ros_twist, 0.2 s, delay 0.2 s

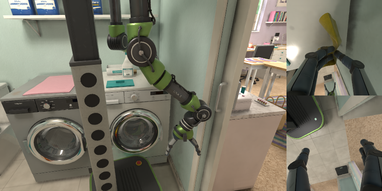R 253 -287 731, 7 -3 -100, 94 -34 8, 126, tips 0 -75 146, 12 74 147, -12 74 147. L 406 419 977, 24 -16 -96, 91 -30 28, 0, tips 0 7 146, 12 -7 148, -12 -6 147. Base. Camera -101 -761 1282, 29 87 -41, 95 -33 -2

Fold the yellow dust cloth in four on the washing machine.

right_twist: {linear: {x: 0.000, y: 0.000, z: 0.000}, angular: {x: 0.00, y: 0.00, z: 0.00}}
right_gripper: {position: 0.126}
right_thumb: {thumb_x: 0.000, thumb_y: 0.000, thumb_z: 0.000}
right_index: {index_x: 0.000, index_y: 0.000, index_z: 0.000}
right_middle: {middle_x: 0.000, middle_y: 0.000, middle_z: 0.000}
left_twist: {linear: {x: 0.004, y: -0.003, z: -0.001}, angular: {x: 0.11, y: 0.05, z: 0.03}}
left_gripper: {position: 0.000}
left_thumb: {thumb_x: 0.000, thumb_y: 0.000, thumb_z: 0.000}
left_index: {index_x: 0.000, index_y: 0.000, index_z: 0.000}
left_middle: {middle_x: 0.000, middle_y: 0.000, middle_z: 0.000}
cmd_vel: {linear: {x: 0.000, y: 0.000}, angular: {z: 0.00}}
